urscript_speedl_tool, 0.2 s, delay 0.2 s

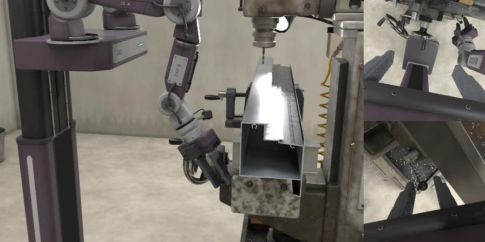R 108 493 1125, 54 84 -11, 65 -49 -57, 36. L 36 48 1330, 0 100 0, -20 0 -98, 110. Camera 1326, 0 27 96, 100 1 0

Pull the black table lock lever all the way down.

speedl(in_tool([0.001, 0.003, 0.003, 0.00, 0.00, 0.00]), a=5) # right
rq_move(221) # right
speedl(in_tool([0.000, 0.000, 0.000, 0.00, 0.00, 0.00]), a=5) # left
rq_move(0) # left
